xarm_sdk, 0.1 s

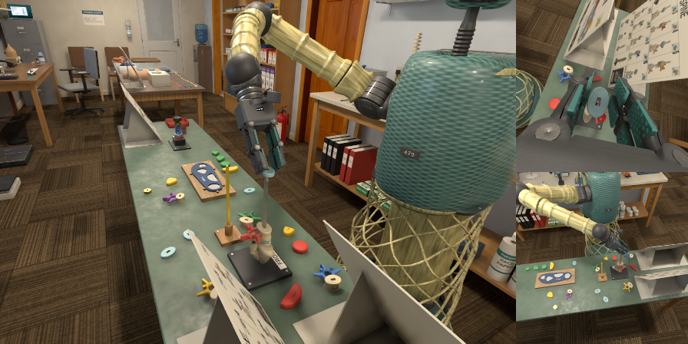R 703 -88 1049, 13 63 -76, 98 -20 0, 32. Base. Camera 1103 365 1316, -57 -70 -44, -78 62 3
arm.set_servo_cartesian([702.7, -87.7, 1048.7, 179.8, -40.2, 78.3])
arm.set_gripper_position(241)
base.move(0.0, 0.0, 0.0)

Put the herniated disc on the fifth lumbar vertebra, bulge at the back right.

arm.set_servo_cartesian([702.9, -88.2, 1043.5, 179.8, -40.2, 78.3])
arm.set_gripper_position(167)
